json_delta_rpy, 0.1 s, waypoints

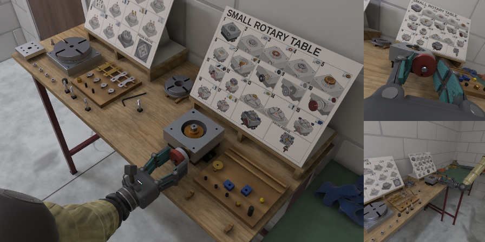R 589 -568 921, 100 -7 0, -7 -100 0, 56. Base. Camera 181 -946 1650, 53 45 -71, 65 -76 0

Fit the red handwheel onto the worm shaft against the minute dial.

{"arm": {"position": {"x": 0.7, "y": 0.1, "z": -0.4}, "rotation": {"roll": -0.5, "pitch": 0.2, "yaw": 0.0}, "grip": 0.63}, "base": {"forward": 0.0, "left": 0.1, "turn_left": 0.0}}
